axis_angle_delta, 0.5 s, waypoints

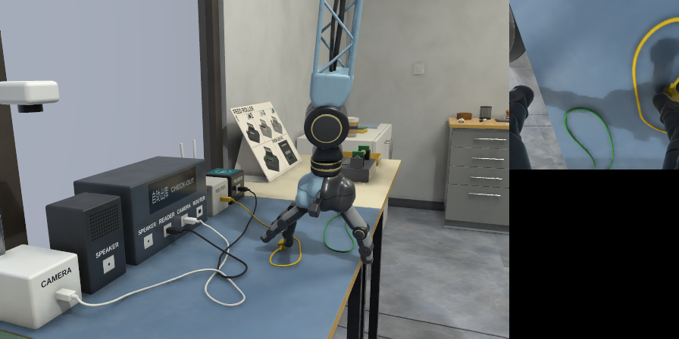R 550 -210 25, -3 -22 -98, 94 -33 5, 148, tips 0 -87 176, 30 125 157, 0 84 178, -30 125 157. Camera 603 678 382, 11 -97 -21, -99 -11 -1

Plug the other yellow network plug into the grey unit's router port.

position: 0.8 -0.3 1.8; rotation: -0.36 -0.90 0.24 0.1; gripper: 14.8; thumb: 0.0 0.0 0.0; index: 0.0 0.0 0.0; middle: 0.0 0.0 0.0; ring: 0.0 -0.1 0.0
